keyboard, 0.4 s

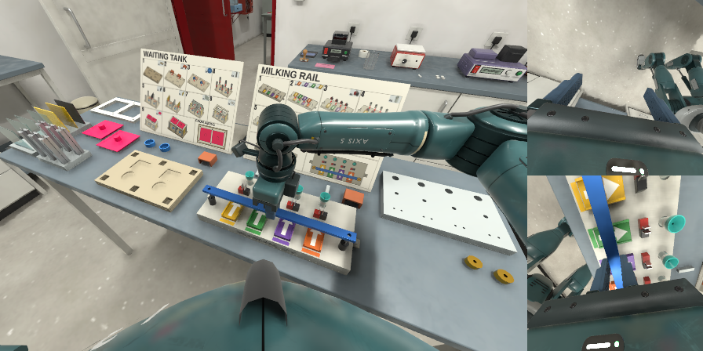R 22 382 271, 0 100 0, 37 0 93, 19. L -472 266 106, 0 100 0, 98 0 -19, 110. Base. Head 0 45. Camera 472, 0 71 70, 100 0 0

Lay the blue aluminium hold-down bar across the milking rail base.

R> f6 x9
